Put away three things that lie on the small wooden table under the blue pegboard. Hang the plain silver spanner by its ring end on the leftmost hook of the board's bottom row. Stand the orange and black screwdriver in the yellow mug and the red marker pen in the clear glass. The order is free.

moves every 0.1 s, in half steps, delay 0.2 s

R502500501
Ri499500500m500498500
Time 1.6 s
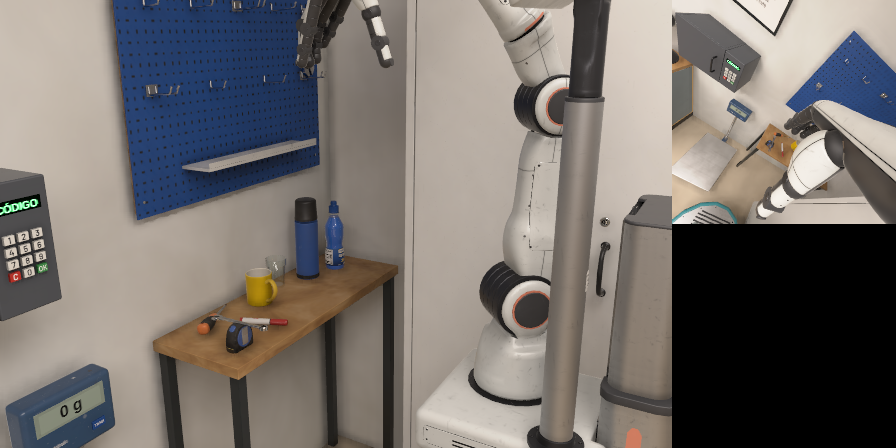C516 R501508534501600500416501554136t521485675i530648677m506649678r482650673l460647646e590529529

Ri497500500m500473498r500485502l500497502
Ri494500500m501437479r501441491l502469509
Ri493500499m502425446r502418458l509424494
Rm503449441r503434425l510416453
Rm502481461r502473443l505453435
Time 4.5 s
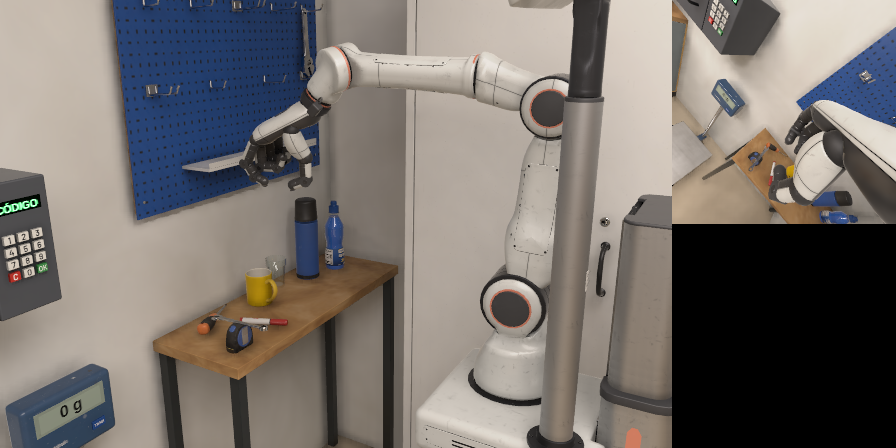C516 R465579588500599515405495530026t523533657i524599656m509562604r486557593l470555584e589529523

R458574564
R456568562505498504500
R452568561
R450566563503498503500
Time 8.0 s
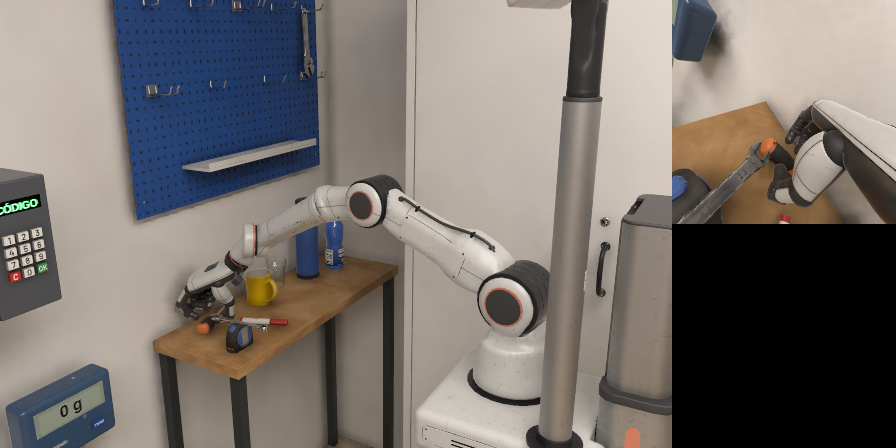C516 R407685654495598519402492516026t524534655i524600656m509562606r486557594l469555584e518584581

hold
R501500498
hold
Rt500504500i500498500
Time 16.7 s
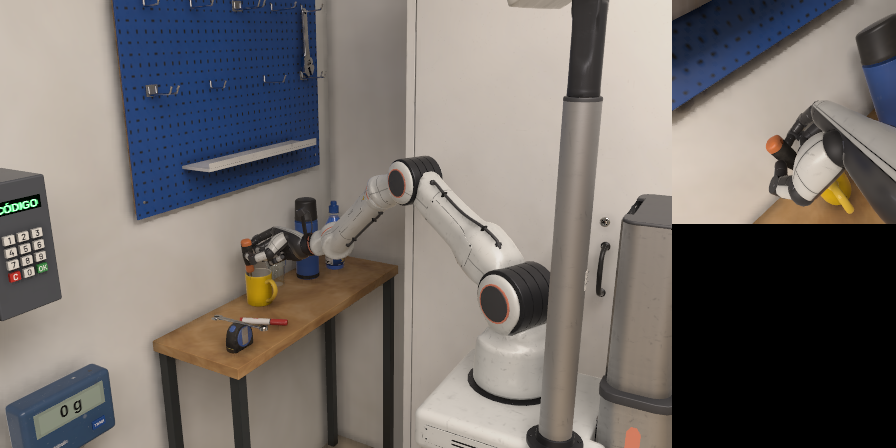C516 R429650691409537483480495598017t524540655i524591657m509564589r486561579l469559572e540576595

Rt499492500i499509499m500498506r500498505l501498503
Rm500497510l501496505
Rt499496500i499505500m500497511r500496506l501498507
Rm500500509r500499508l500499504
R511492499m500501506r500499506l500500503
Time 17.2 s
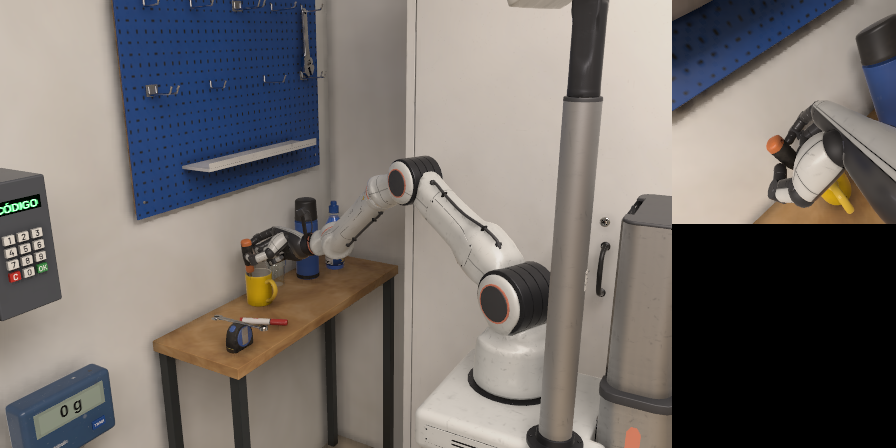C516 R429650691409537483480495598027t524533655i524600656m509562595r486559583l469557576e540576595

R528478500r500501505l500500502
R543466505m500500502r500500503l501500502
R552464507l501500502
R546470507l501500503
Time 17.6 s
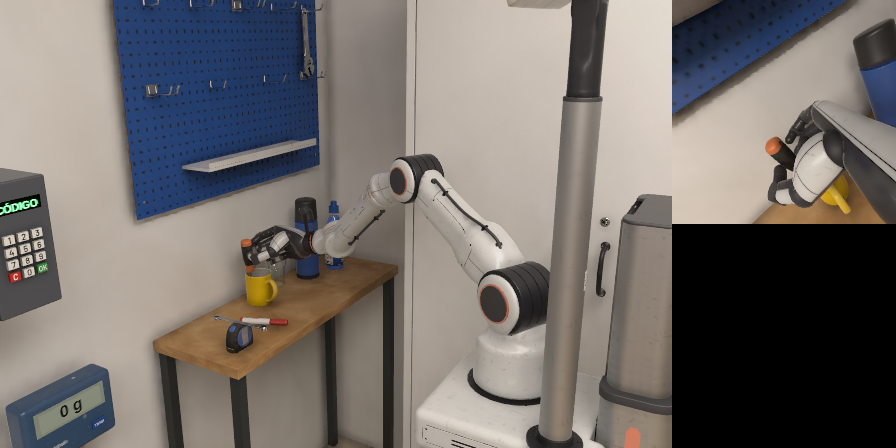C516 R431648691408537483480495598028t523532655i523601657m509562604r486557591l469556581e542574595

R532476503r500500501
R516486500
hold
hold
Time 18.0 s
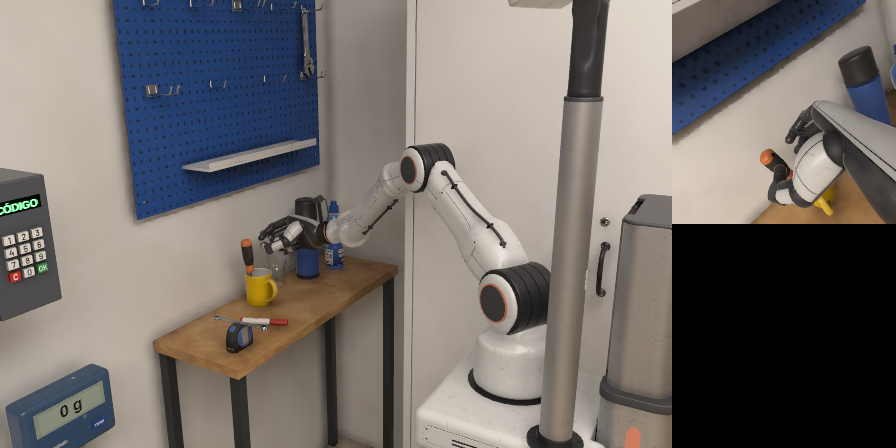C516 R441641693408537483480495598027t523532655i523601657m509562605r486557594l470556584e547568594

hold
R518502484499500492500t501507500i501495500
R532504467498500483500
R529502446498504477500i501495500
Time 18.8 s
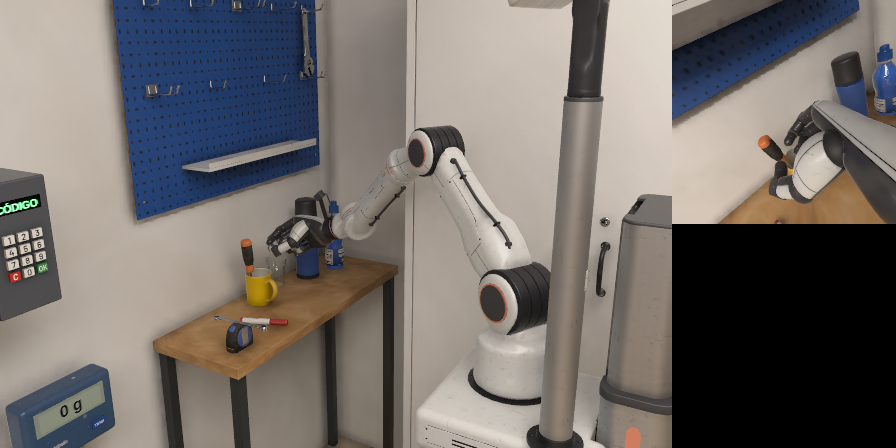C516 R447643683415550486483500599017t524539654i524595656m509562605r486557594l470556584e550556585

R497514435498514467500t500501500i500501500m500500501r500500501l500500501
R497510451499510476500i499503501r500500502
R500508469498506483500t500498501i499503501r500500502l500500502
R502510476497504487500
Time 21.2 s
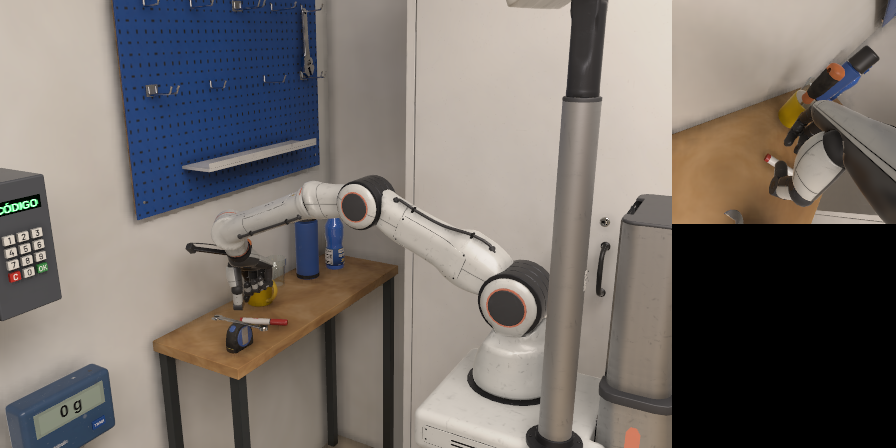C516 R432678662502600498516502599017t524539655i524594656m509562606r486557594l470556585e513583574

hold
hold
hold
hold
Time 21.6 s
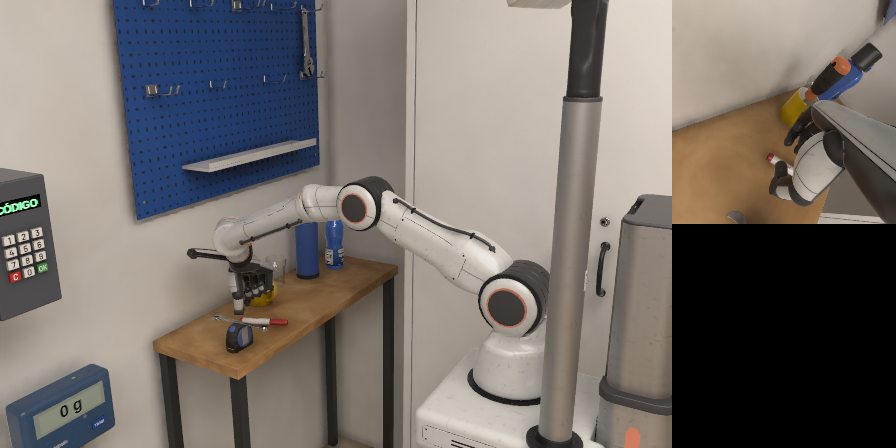C516 R432680662501600499516501599017t524539655i524594656m509562606r486557594l470556585e513583574

R502498501
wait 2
R503498500
hold
R503502500t500502500
R504516495i500498500
R505532494500502500500
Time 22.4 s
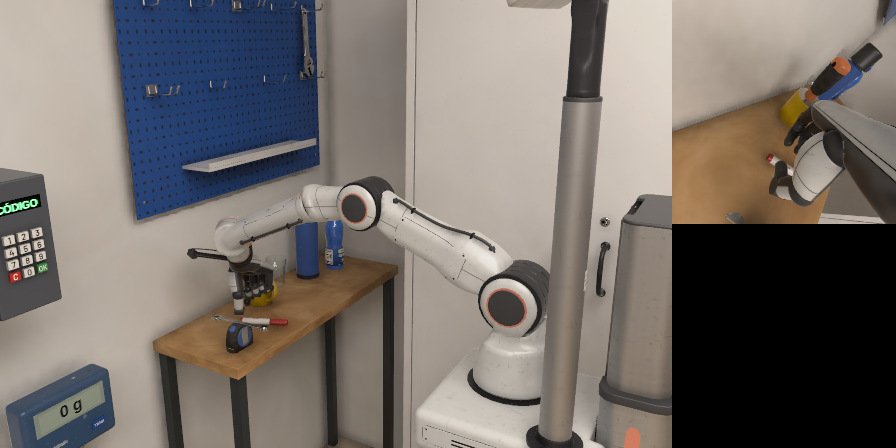C516 R432680662501600499516501599017t524539655i524594656m509562606r486557594l470556585e513583574

R505534494i500499500
R504528495
R503520497
R501516498
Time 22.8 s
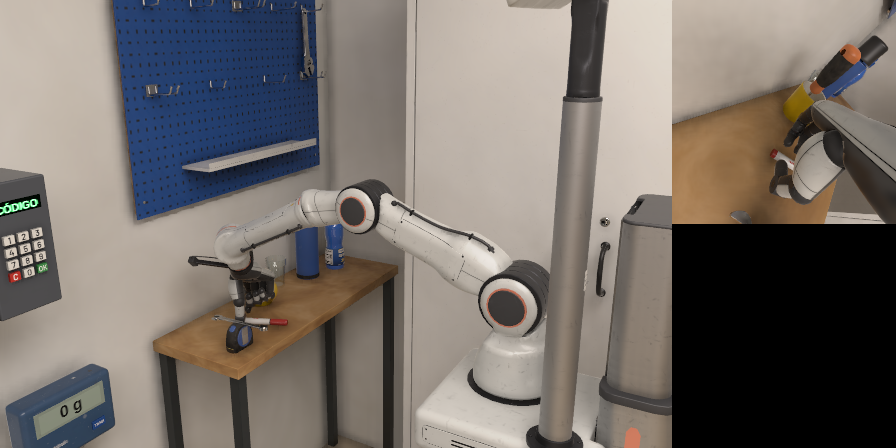C516 R432686662501600499517501599015t524541655i524593656m509562606r486557594l470556585e512585574

hold
hold
Rt500502500i500497500
Rt500504500i500495500
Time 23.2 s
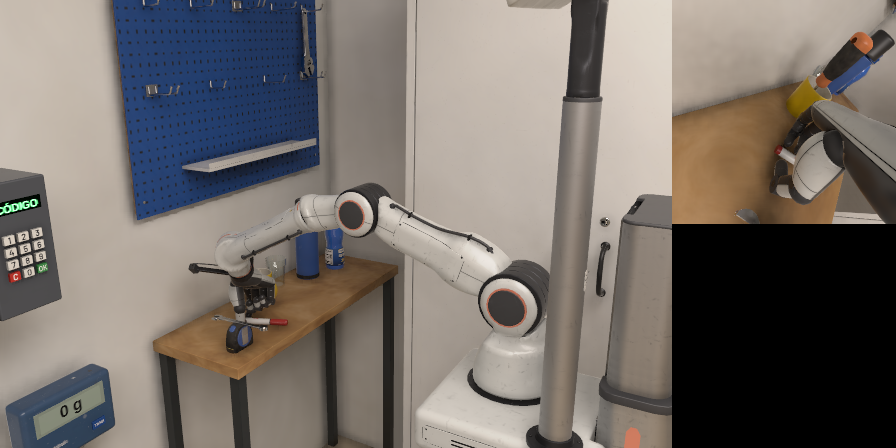C516 R432690661501600499517501599015t524541655i524593656m509562606r486557594l470556585e512586574

hold
Rt500503500i500495500
Ri500495500
Rt500502500i501495500
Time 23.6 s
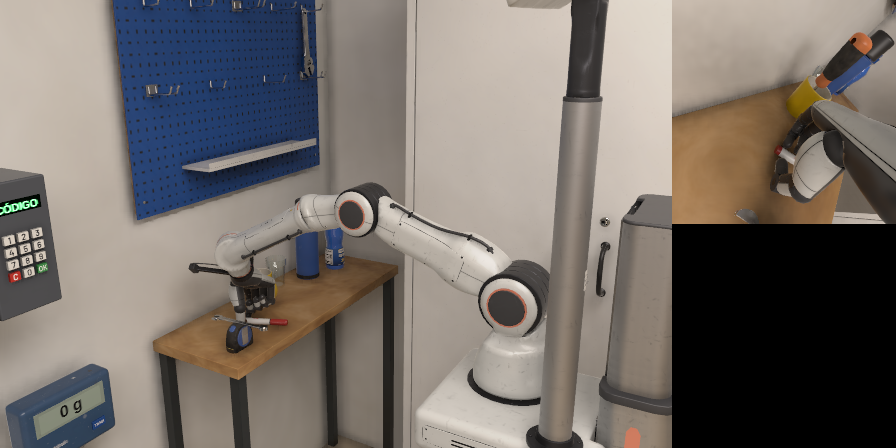C516 R432690661501600499517501599010t524544655i525589657m509562606r486557594l470556585e512586574

Rt500503500i501495500
Rt500503500i501495500
Rt500504500i500495500
Rt500499499i500499499
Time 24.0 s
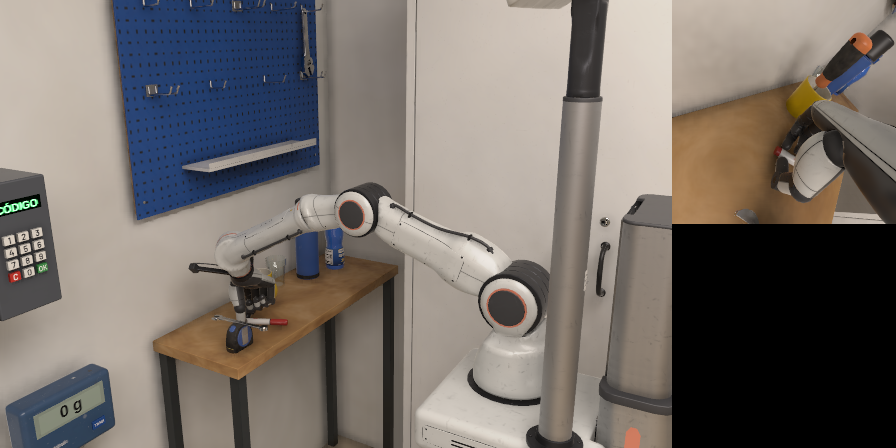C516 R432690661501600499517501599004t524547655i526583657m509562606r486557594l470556585e512586574

Rt500501498i500498498m500500499r500500499l500500499
Rt501504498i501496497m500500496r500500496l501500496
Rt501506498i501495498m500499495r500500496
Ri501495498m500500495r500500496l501501496
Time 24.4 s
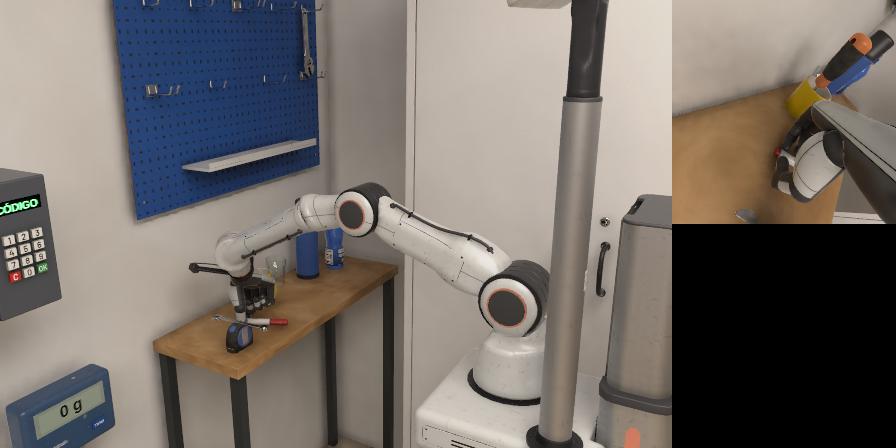C516 R432690661501600499517501599002t524548654i526581657m509562605r486557594l470556584e512586574

Rt501506498i501494497m500500495r500500496l501501496
Rm500500496r500500496
Rm500500496r500501496l500501497
R503494500m500500496r500501496l500501497
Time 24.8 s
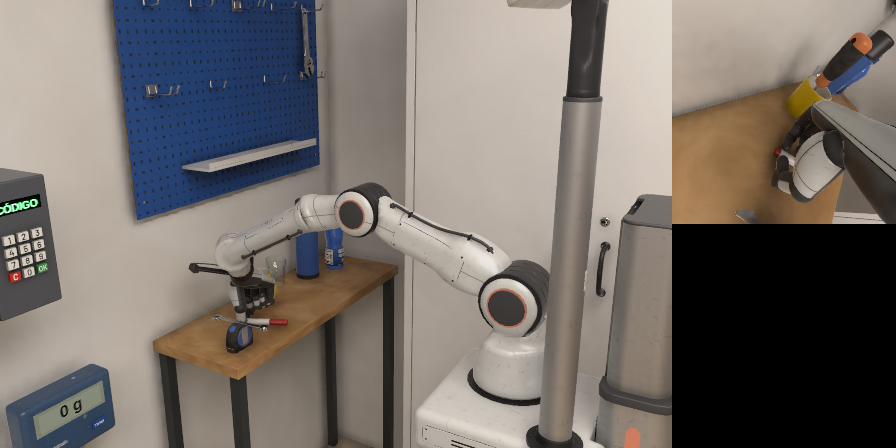C516 R432690661501600499517501599001t524549654i526580657m509562599r486557588l470557579e512586574

R503476500m500500496r499501496l500501497
R508456499502502501500m500500496r499501496l500501497
R521440499505510504500
R538438498508518509500m500502498r500502498l500501498
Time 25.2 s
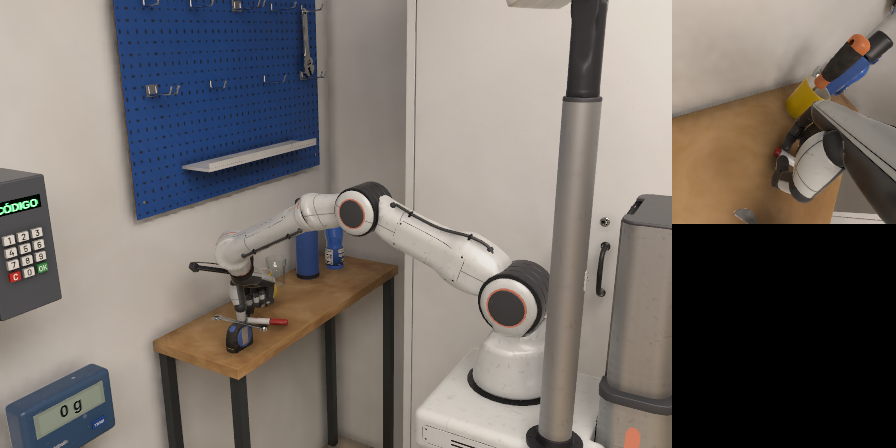C516 R433688661501600499517501599001t525549654i526580657m509562593r486558583l470558575e512585574

R552438491511524512500
R561442486514526514500
R564442486517524517500m500501499r499502499
R564440488519524518500
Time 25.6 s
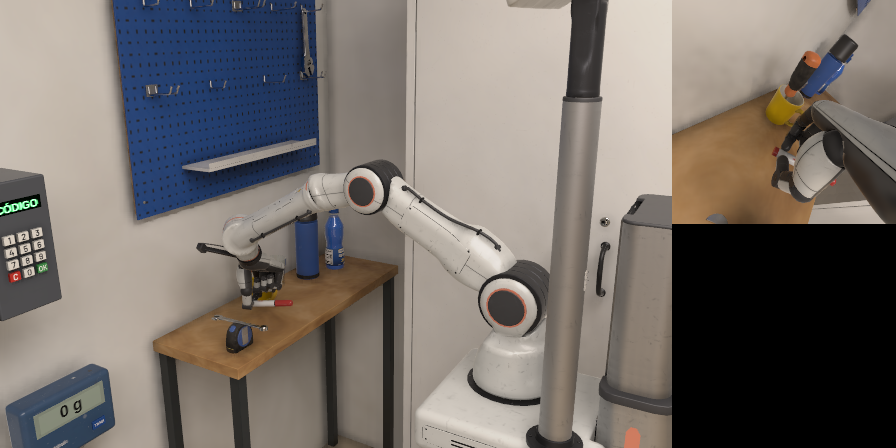C516 R439675661494600506529496596002t525549654i526580656m509564590r486560580l469559572e518571570

R559444492517522520500
R554452495519518521500
R548452501519516524500
R540448508518514525500
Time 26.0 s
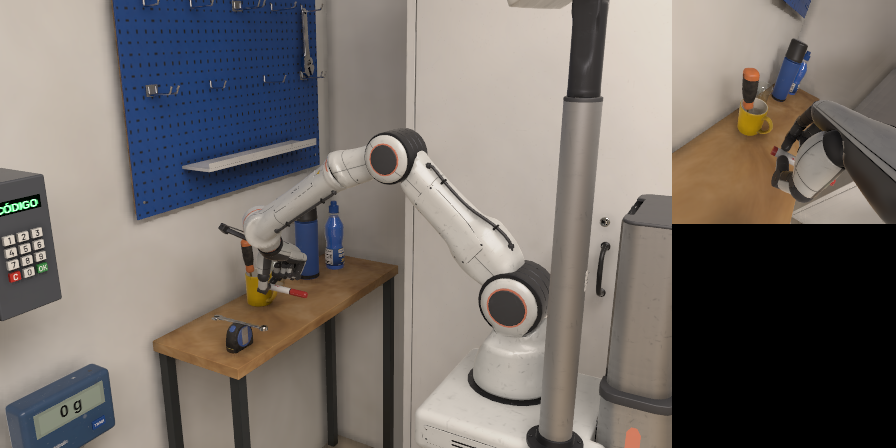C516 R452662660480596521546490588002t525549654i526580656m509564589r485561579l469559572e528555563

R531448513518510528500
R523452516518508528500
R512456523517508530500
R502456533517508530500
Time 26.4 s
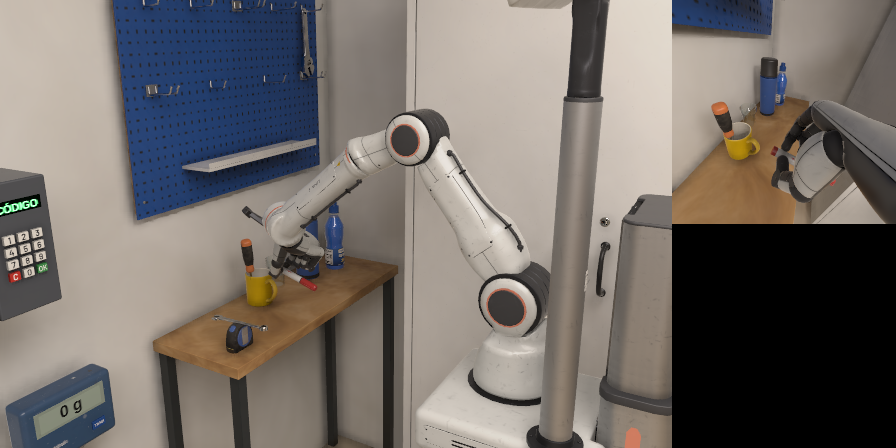C516 R460651662464586537557488581002t525549654i526580656m509565589r485561579l469559572e538546558

R493456546517506532500
R488454555517504532500
R483458567517506532500
R477458577517506532500
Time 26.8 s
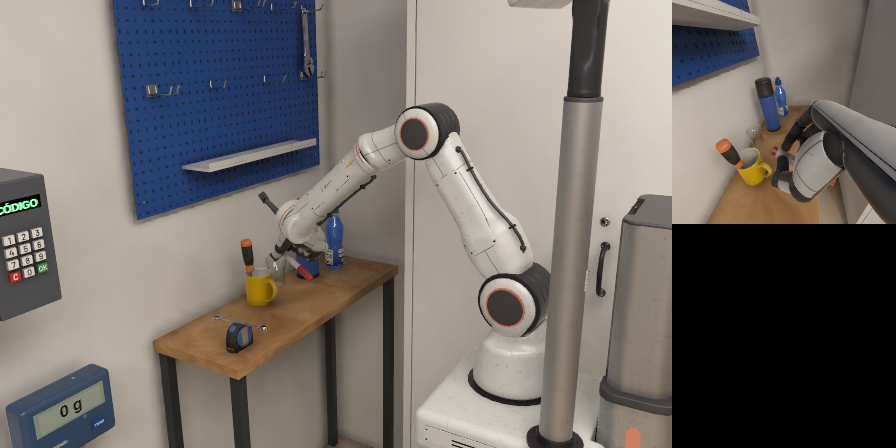C516 R459640670448570549563493577002t525549654i526580656m509565589r485561579l469559572e542544558

R479464584518506531500
R481470588518508531500
R482478594518508531500
R483484598518508531500
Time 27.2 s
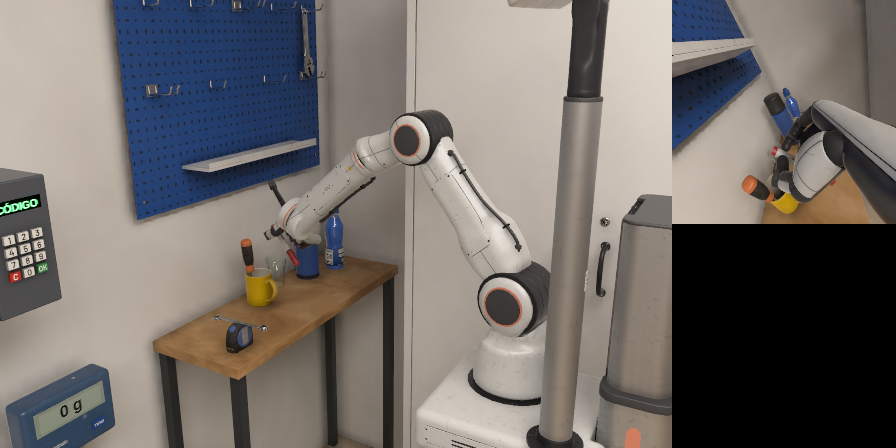C516 R453631688436549559567499574002t525549654i526580656m509565589r485561579l469559572e539549565

R492490600520510532500
R501498599521510531500
R509510596520510529500
R514520590520510529500
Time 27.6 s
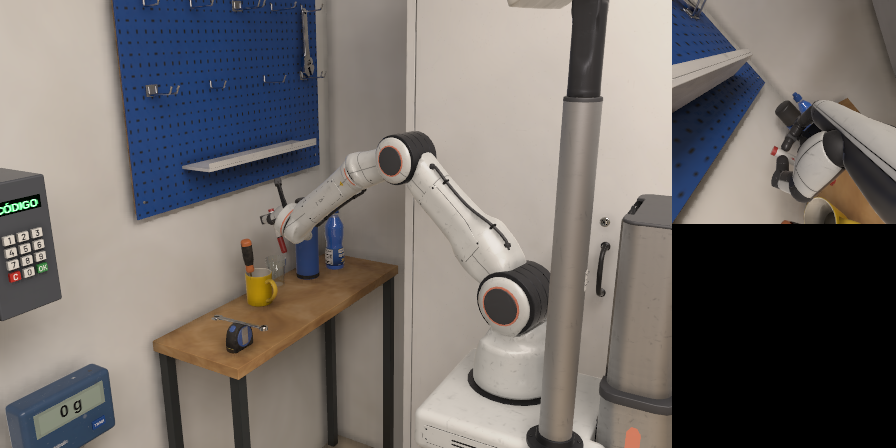C516 R449626710431525568571506570002t525549654i526580656m509565589r485561579l469559572e532562577

R520526573518510528500
R523530553515508523500
R520528529510504516500
R512522510
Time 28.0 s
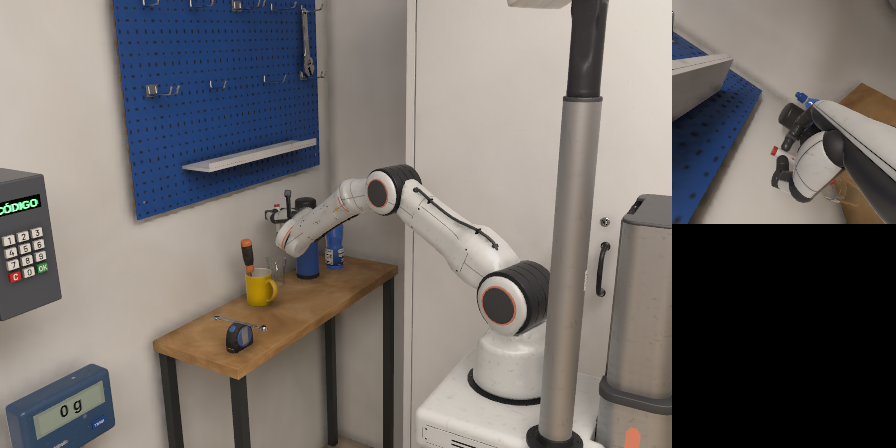C516 R451629730433501574574513566002t525549654i526580656m509565589r485561579l469559572e528582590

R504508501503502503500
R501500498
hold
hold
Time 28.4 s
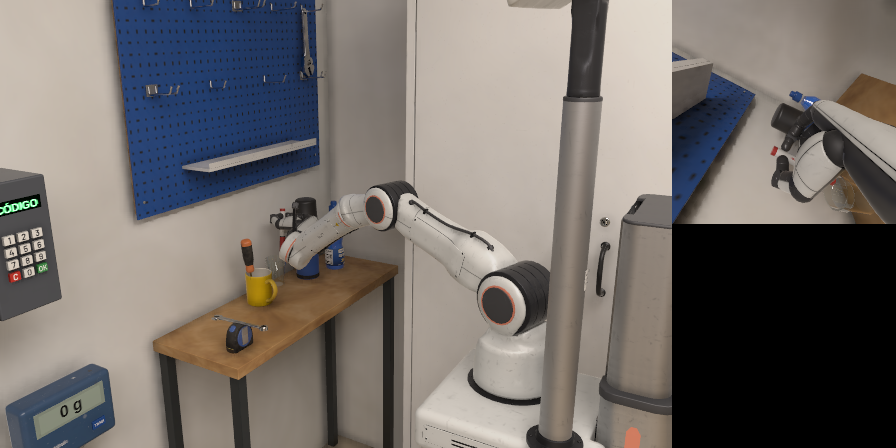C516 R453633735435492575574516566002t525549654i526580656m509565589r485561579l469559572e527590593

hold
hold
R501498496
hold
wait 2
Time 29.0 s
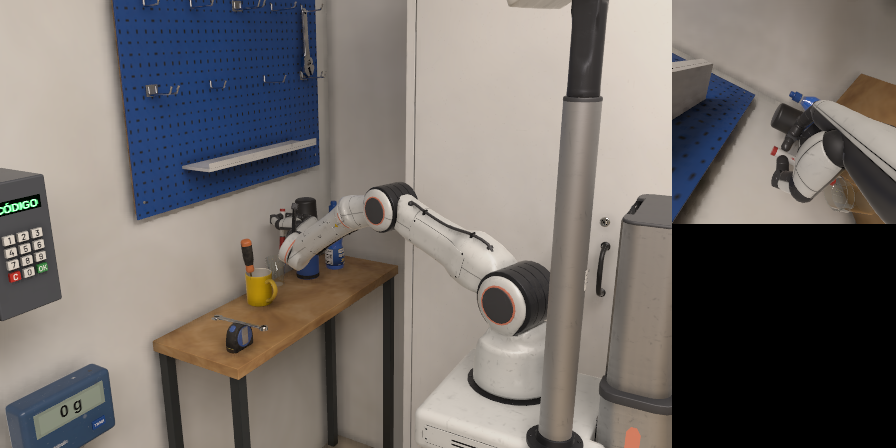C516 R453633735435492576574516565002t525549654i526580656m509565589r485561579l469559572e527590593

R494504498505498504500
R488512498511494506500
R486524498514492509500
R490530500515492510500
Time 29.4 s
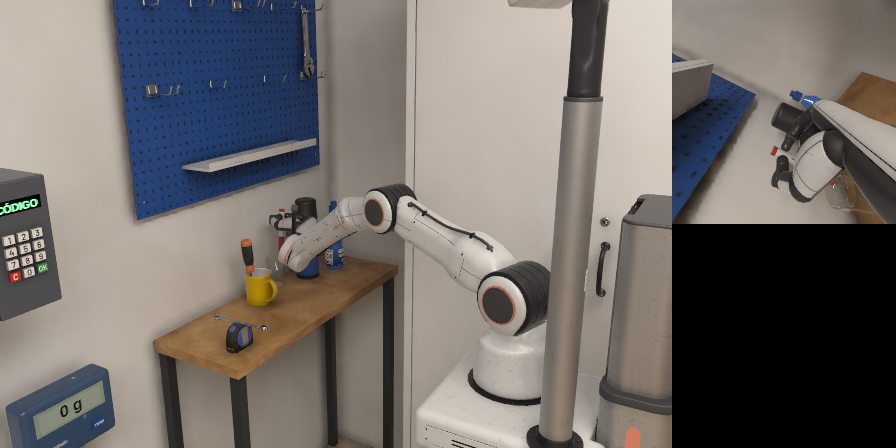C516 R452634734434489575573515567002t525549654i526580656m509565589r485561579l469559572e527591593

R496546499509494508500
R503560500
R506564499
R504558498
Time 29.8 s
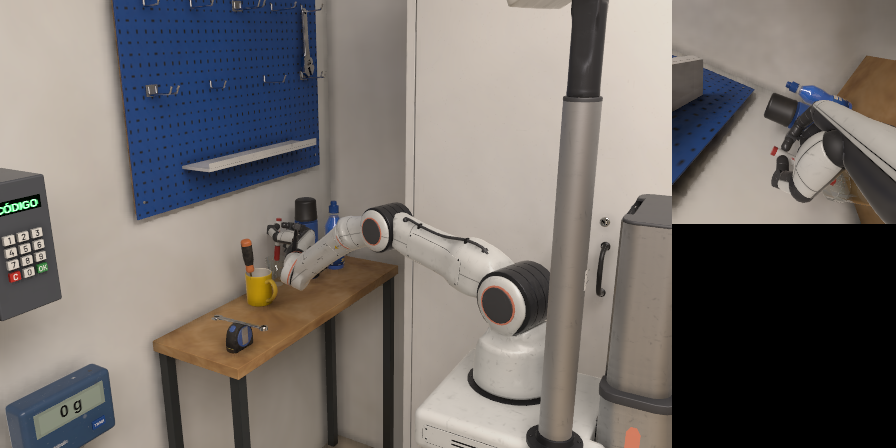C516 R450642735432480570569514571002t525549654i526580656m509565589r485561579l469559572e526603596

R503540497
R503528497
R504520498
R504518498
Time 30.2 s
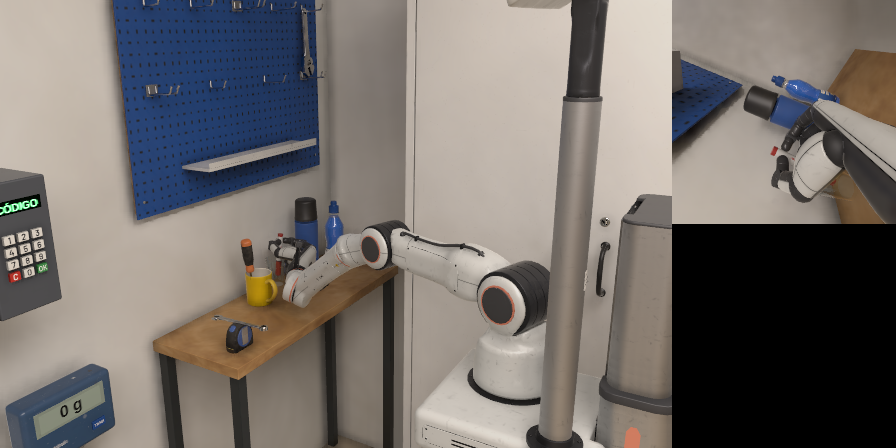C516 R450654735432479570569514571002t525549654i526580656m509565589r485561579l469559572e525613597

R507516498
R506512499
R504506498
hold
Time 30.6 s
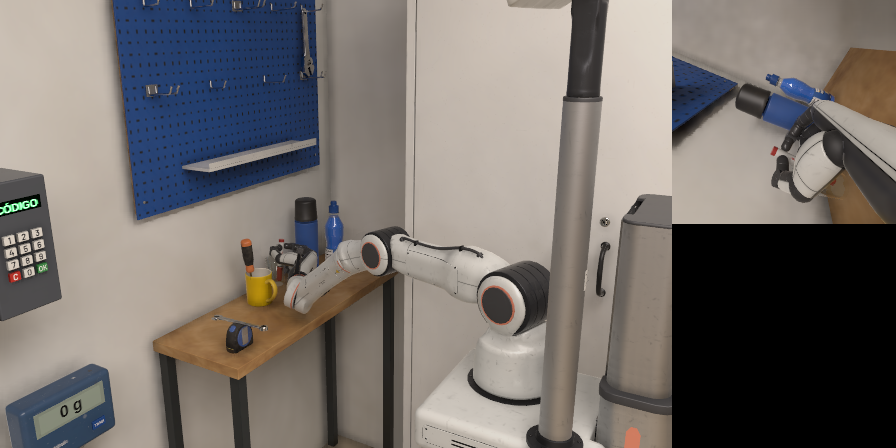C516 R451658735432479570569514571002t525549654i526580656m509565589r485561579l469559572e525617597

hold
R501498498
Rt500504498i501495498
Rt500502499i500498499
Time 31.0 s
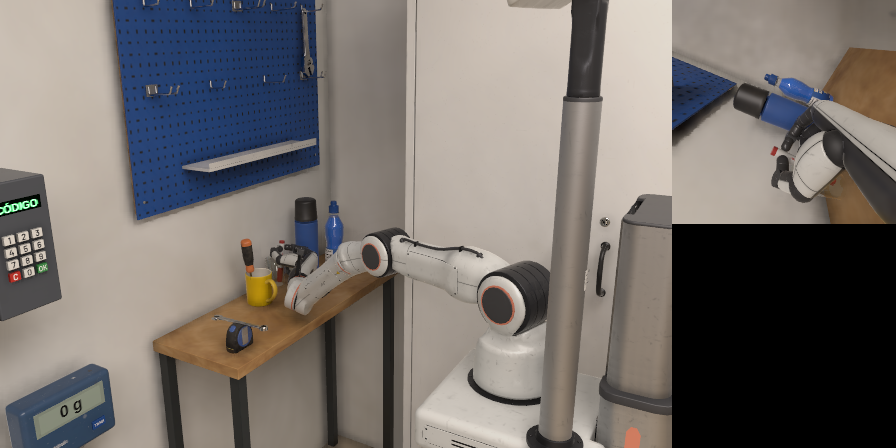C516 R451659735432480570569514571002t525549654i526580656m509565589r485561579l469559572e525618597

Rt500499500i500501500
Rt500498500i500502500
Rt500498500i500502500
Rt500495500i499507500m500499505r500498503l501498503
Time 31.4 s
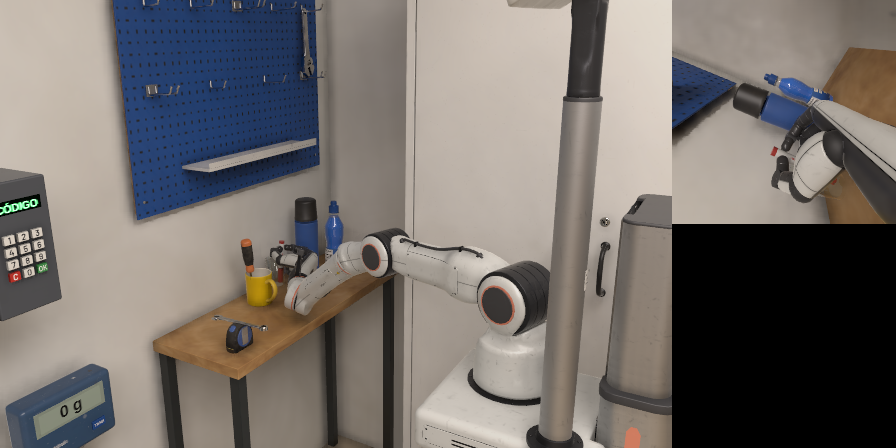C516 R451659735432480570569514571003t524548654i526581656m509565589r485561579l469559572e525618597

Rt499490501i498512500m500498510r500499505l500498505
Rt500493500m500497511r501496506l501498508
Rm500500508r500498508l501498506
Rm500500506r500500505l500500504
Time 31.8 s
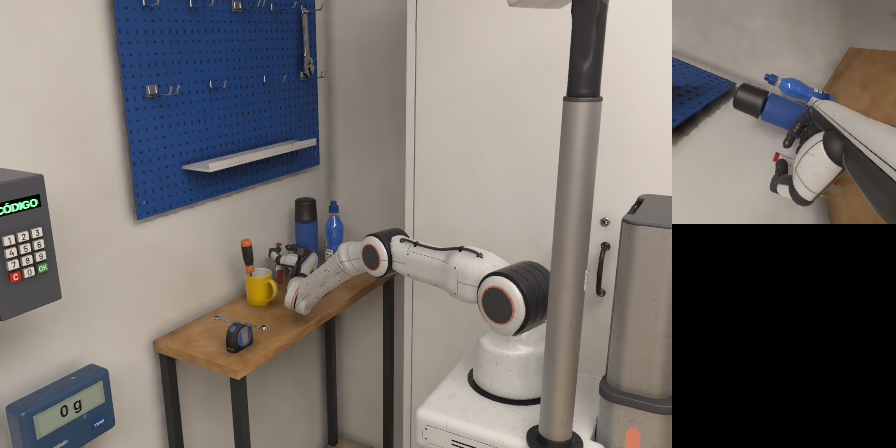C516 R451659735432480570569514571015t524540655i525591657m509562597r486559584l469557576e525618597

Rr500500506l500500502
Rr500500503l501500502
R504496495r500500503l501500502
R516492484m500500501r500500502l501500502
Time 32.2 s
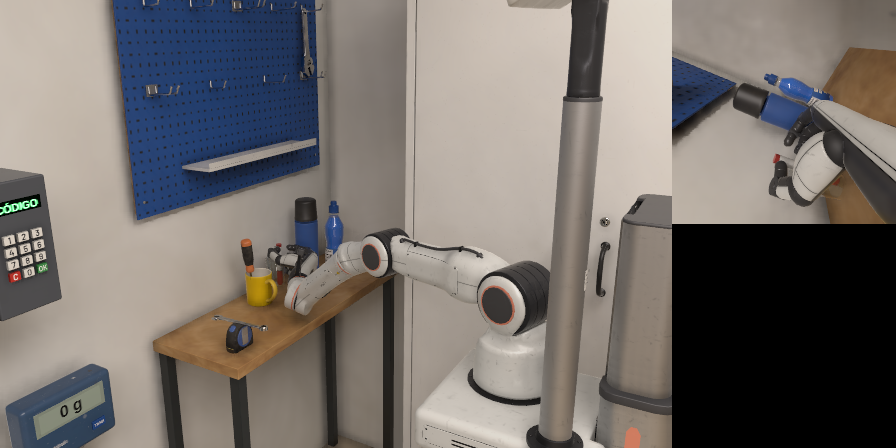C516 R451659735432480570569514571018t524539654i524594657m509562604r486557592l469556582e525618597

R527486473l500499502
R533478463
R533478457
R527482465l501500500
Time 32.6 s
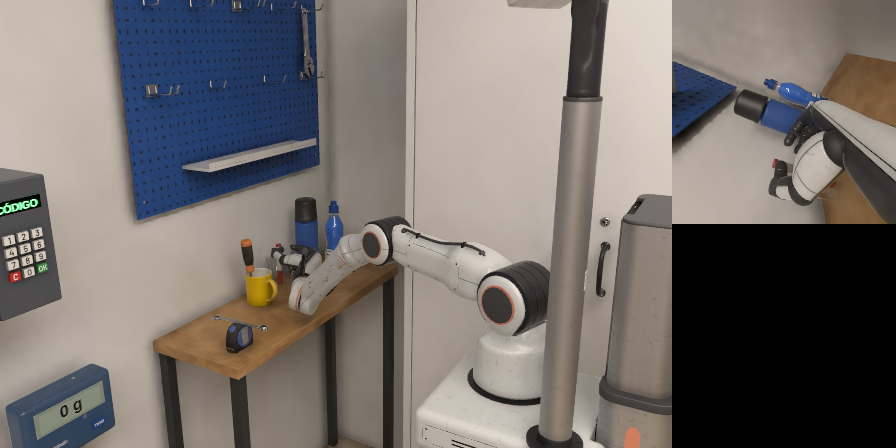C516 R456658731432480570569514571018t524539654i524594657m509562605r486557594l469556584e526611597

R517488480
R509492492
hold
hold
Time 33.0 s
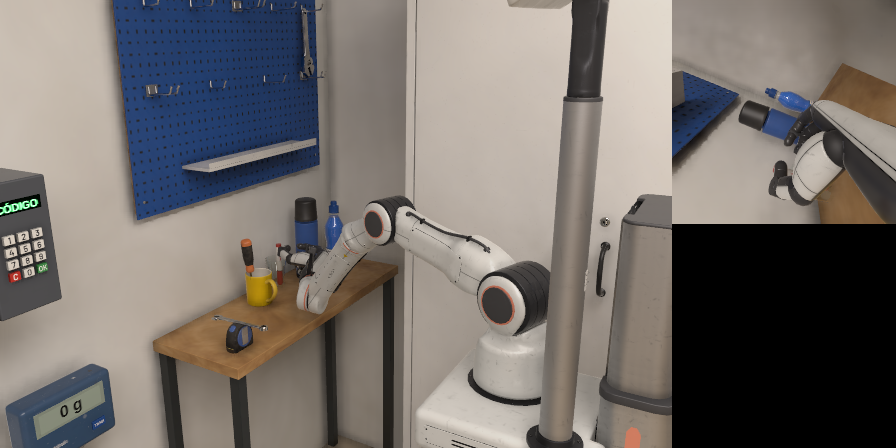C516 R460655725432480570569514571018t524539654i524594657m509562605r486557594l470555585e527599596

hold
R502490478496502505500
R504482461492506509500
R501474449488508514500
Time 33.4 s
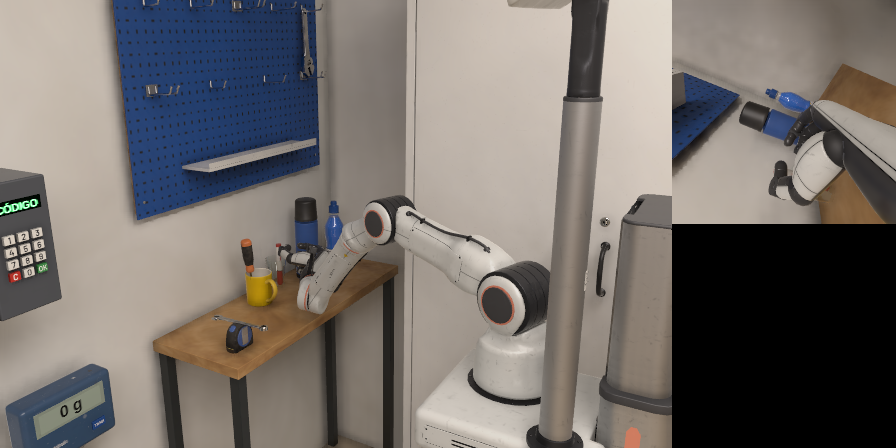C516 R461654724432480570569514571018t524539654i524594657m509562605r486557594l470555585e527598596

R502476444484508516500
R503478453488508514500
R500482466491506511500
R498492480
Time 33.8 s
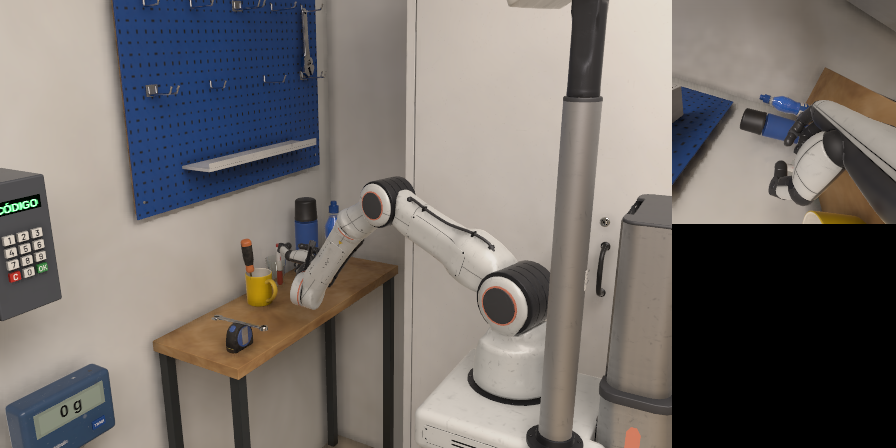C516 R462650714438481576571528565018t524539654i524594657m509562605r486557594l470555585e525586590

hold
R501498498
hold
hold
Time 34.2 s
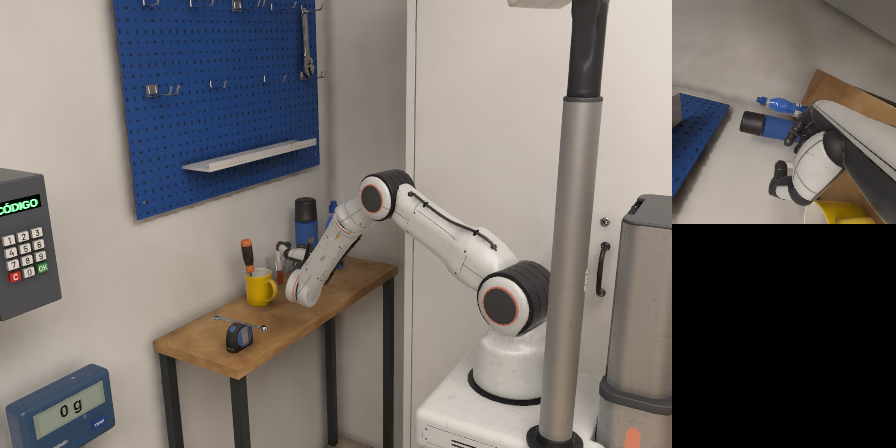C516 R462649710440481578571532563018t524539654i524594657m509562605r486557594l470555585e525582587

hold
hold
R503496500
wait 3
Rt500499502i500502503
Rt500492511i498512514
Rt499474521i496532521
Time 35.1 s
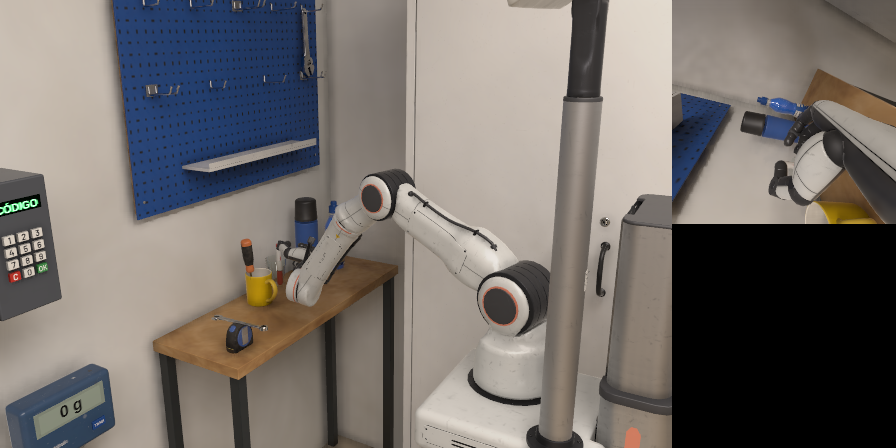C516 R462648711440481578571532563018t524539654i524594657m509562605r486557594l470555585e525581587

Rt499457518i498544514
Rt500462508i500535503
Rt498476500i501514499
Ri501505499
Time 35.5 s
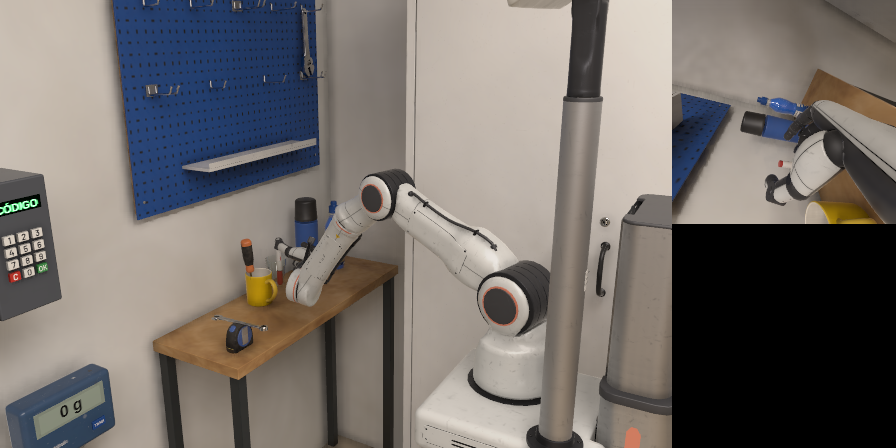C516 R462648711440481578571532563065t523510676i520631679m509562605r486557594l470555585e525581587

Rt498495498
hold
Rt500498499i500502499
Rt500499500
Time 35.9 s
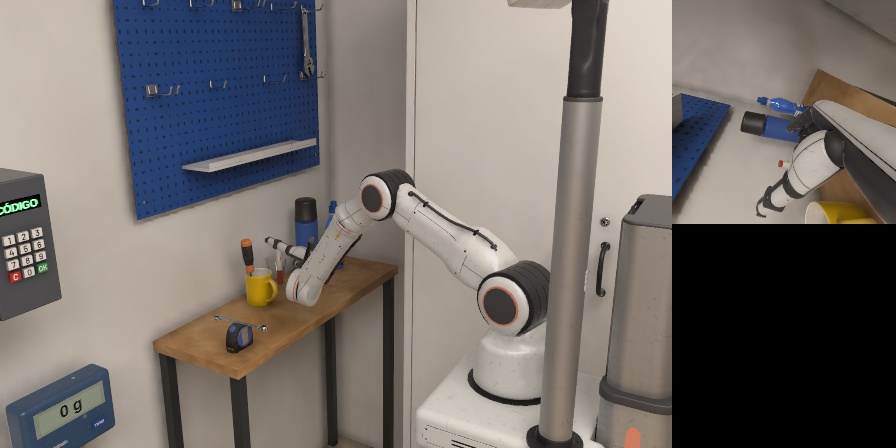C516 R462648711440481578571532563096t521486676i522646677m509562605r486557594l470555585e525581587

hold
hold
hold
hold
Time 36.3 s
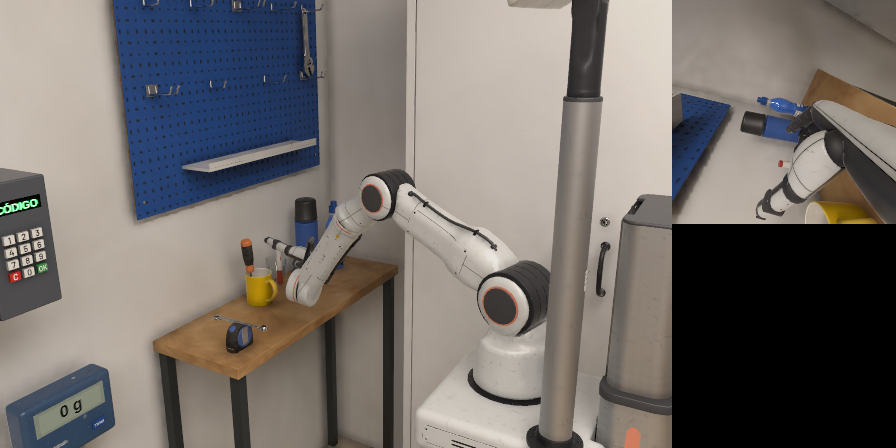C516 R462648711440481578571532563097t521484675i522643678m509562605r486557594l470555585e525581587

R505496473495504506500t500508501i499499500
R506490445490508512500t500514501i499493500
R498478418487512518500t500516501i500491500
R491472401486516523500t500514500i500492499
R479468394488516527500t500514500i500491499
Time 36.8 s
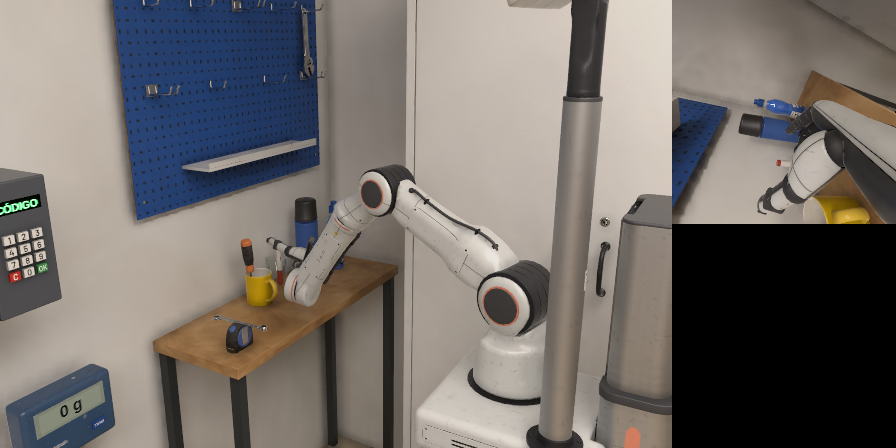C516 R463648705443481580571537560086t521493676i521639679m509562605r486557594l470555585e524577583

R471468398491516529500t500514500i500489500
R467470399492516532500t500513500i500488500
R468472401492516532500t500511500i500488500
R468474395492516532500t500509500i500489500
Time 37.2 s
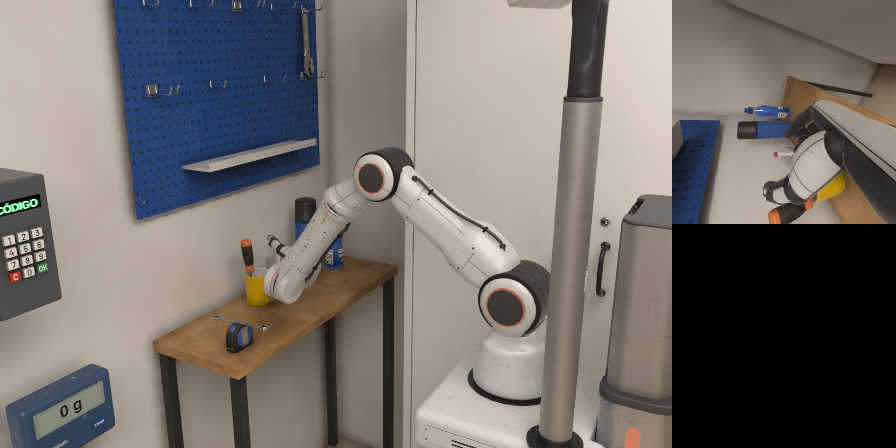C516 R460642683456480587568556547060t521512676i521625678m509562605r486557594l470555585e521566570

R466480394492516532500t500509500i500488500
R466484397492516532500t500508500i500488500
R468490401489516532500t500509500i500488500
R466498404489518532500t500509500i500488500
